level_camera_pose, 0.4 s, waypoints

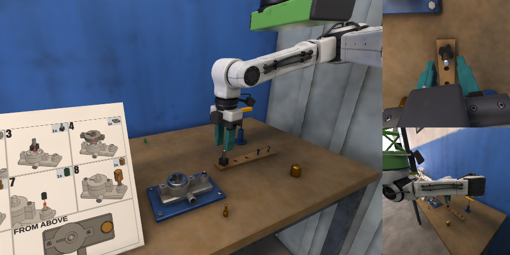R 102 276 543, 0 100 0, -55 0 84, 36. Base. Camera 364, -1 37 93, 100 2 0
R525569386500600500445500584036 B500500500

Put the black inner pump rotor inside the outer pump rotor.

R526578386
